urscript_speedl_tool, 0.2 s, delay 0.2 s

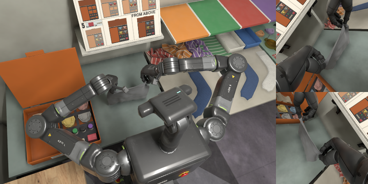R 110 884 595, 4 100 -2, -80 4 59, 0, tips 14 42 123, 21 57 125, 5 52 124, -13 51 122, -28 53 110. L -71 888 532, -1 100 -4, -22 -4 -97, 1, tips 16 -39 123, 21 -55 125, 4 -55 125, -12 -51 122, -28 -52 109. Base. Camera 1901, 6 86 51, 100 -7 0

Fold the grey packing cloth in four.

speedl(in_tool([0.030, -0.043, -0.047, 0.07, -0.02, 0.05]), a=5) # right
rq_move(255) # right
set_thumb([0.000, 0.000, 0.000]) # right
set_index([0.000, 0.000, 0.000]) # right
set_middle([0.000, 0.000, 0.000]) # right
set_ring([0.000, 0.000, 0.000]) # right
set_little([0.000, 0.000, 0.000]) # right
speedl(in_tool([0.028, 0.052, -0.050, -0.05, -0.01, 0.01]), a=5) # left
rq_move(255) # left
set_thumb([0.000, 0.000, 0.000]) # left
set_index([0.000, 0.000, 0.000]) # left
set_middle([0.000, 0.000, 0.000]) # left
set_ring([0.000, 0.000, 0.000]) # left
set_little([0.000, 0.000, 0.000]) # left
set_base([0.000, 0.000, 0.00])
